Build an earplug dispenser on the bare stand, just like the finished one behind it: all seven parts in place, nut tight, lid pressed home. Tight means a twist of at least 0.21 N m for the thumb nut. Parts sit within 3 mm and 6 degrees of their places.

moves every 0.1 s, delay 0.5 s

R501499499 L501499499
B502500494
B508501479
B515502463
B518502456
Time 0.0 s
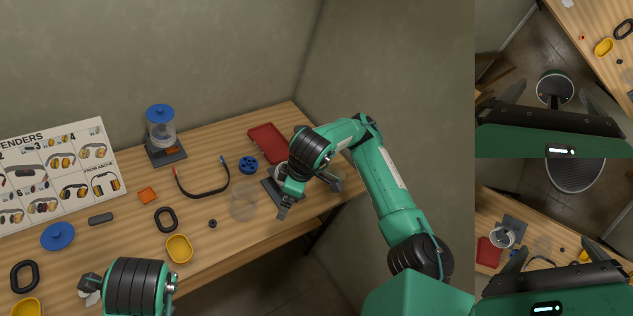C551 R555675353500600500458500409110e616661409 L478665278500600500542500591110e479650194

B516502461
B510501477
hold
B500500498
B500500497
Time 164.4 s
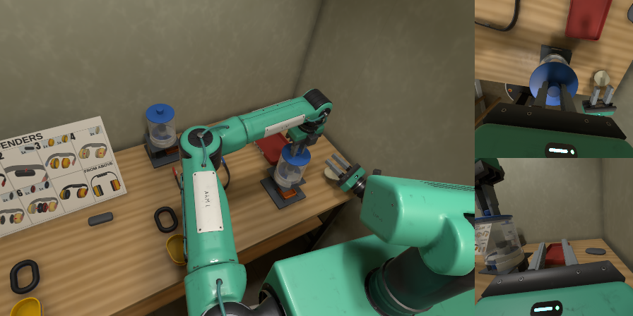C551 R614714427433482572573500568033e666736297 L574693412500600500589500546024e495640364

hold
hold
hold
hold
L500497499500500500505
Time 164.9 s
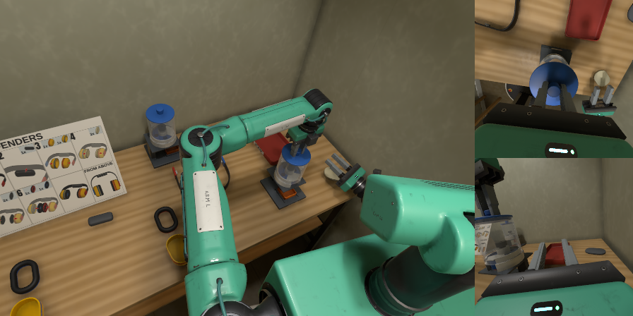C551 R615714428433482572573500568033e666736297 L574693412500600500589500546045e495640364

L500492498500500500518
L500482498
L498475497500500500516
L494471493
L488471488500500500516
L479473480
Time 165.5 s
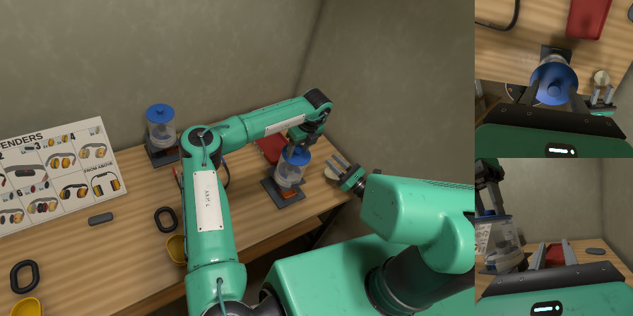C551 R615714428433482572573500568033e666736297 L575692412500600500589500546073e495639364

L473477473500500500505
L469482469
L467488467
L466492466
L465494466
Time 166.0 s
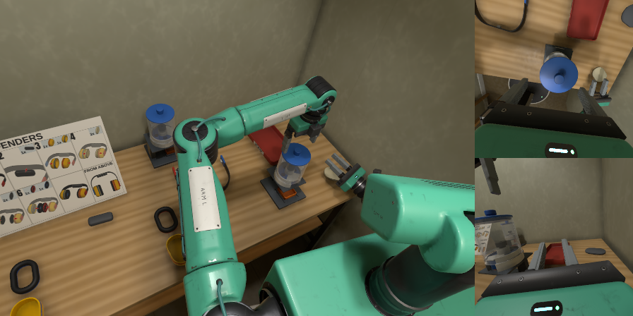C551 R615714428433482572573500568033e666736297 L570678407500600500589500545105e489632362

L467495467e464496481
L470496469e467497481
L477497476
L485498484
L493499492
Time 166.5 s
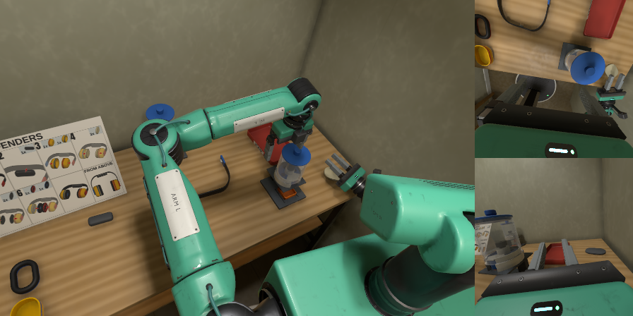C551 R615714428433482572573500568033e666736297 L552672391500600501589500546110e468630354

hold
hold
hold
hold
hold
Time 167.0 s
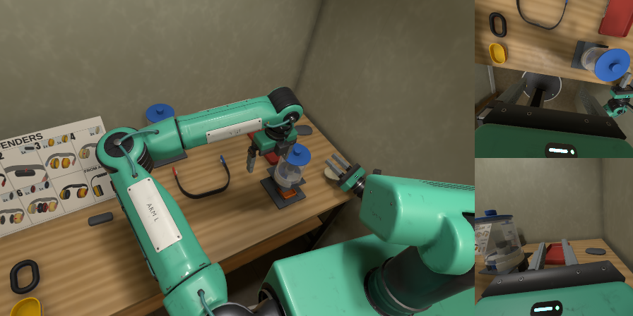C551 R614714427433482572573500568033e666736297 L542670381500600500589500546110e456629348

hold
hold
hold
hold
hold
